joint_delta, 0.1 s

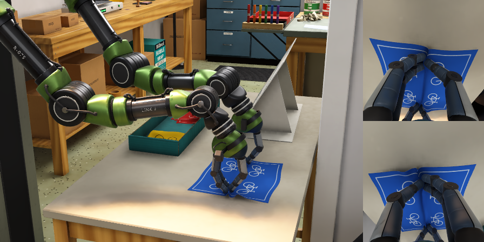R joints -10 32 67 -8 -61 -167, 716 -118 18, -1 0 -100, -100 1 1, 0, tips 0 -8 146, 12 5 147, -12 5 147. L joints -15 34 63 -10 -59 -164, 719 68 18, -1 0 -100, 100 -1 -1, 0, tips 0 9 146, 12 -4 147, -12 -4 147. Torso joints 580. Base. Camera 1002 -1277 621, -32 89 -34, 94 33 -1

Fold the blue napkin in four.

R500500498500499500501t500509496i500493497m500493497 L500500497500500500501t500492497i500506498m500509496 B500500500
